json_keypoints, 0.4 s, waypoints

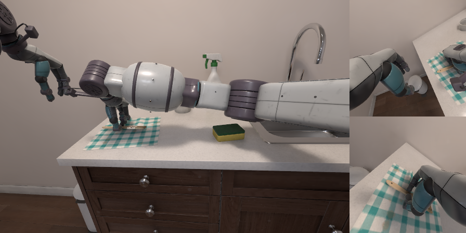R 928 -87 923, 0 -1 -100, 71 -71 0, 2, tips 24 41 132, 27 71 136, 9 54 79. L 1029 84 1092, 1 0 -100, -78 62 0, 52, tips 22 -22 153, 30 -94 155, 6 -95 154. Camera 306 100 1210, 74 -55 -38, -62 -78 -7
{"right": {"points": [927.7, -86.5, 1042.7, 919.9, -79.6, 922.7, 935.2, -94.8, 922.8], "thumb": [24.4, 40.8, 132.4], "index": [26.9, 71.1, 136.0], "middle": [8.6, 54.3, 79.4]}, "left": {"points": [1028.4, 84.1, 1212.3, 1000.6, 106.8, 1092.2, 1057.4, 61.9, 1092.4], "thumb": [21.6, -21.6, 153.0], "index": [29.7, -94.1, 154.6], "middle": [5.9, -94.5, 154.4]}}

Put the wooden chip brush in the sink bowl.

{"right": {"points": [928.1, -87.1, 1084.9, 921.0, -80.6, 964.9, 935.1, -94.8, 965.0], "thumb": [25.0, 45.9, 130.6], "index": [27.8, 65.6, 133.2], "middle": [8.6, 55.1, 78.9]}, "left": {"points": [1028.3, 84.0, 1212.4, 1000.3, 106.9, 1092.3, 1057.6, 61.6, 1092.5], "thumb": [21.7, -21.4, 153.0], "index": [29.7, -94.3, 154.9]}}
